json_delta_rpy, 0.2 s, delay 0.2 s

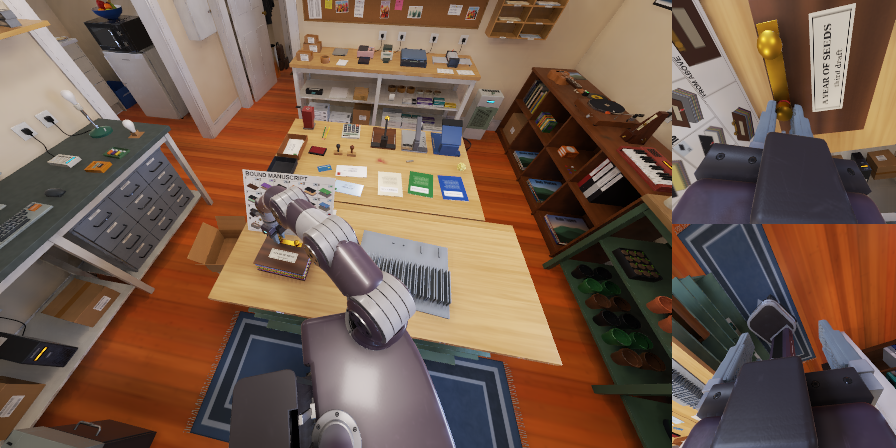R 254 -418 307, 1 -1 -100, -56 -83 0, 94. L -202 647 97, 0 0 -100, -70 -72 0, 24. Base. Head 80 53. Camera -48 74 925, 10 59 -80, 99 -17 0

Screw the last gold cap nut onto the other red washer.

{"left": {"position": {"x": -0.1, "y": 0.0, "z": 2.0}, "grip": 0.00}}
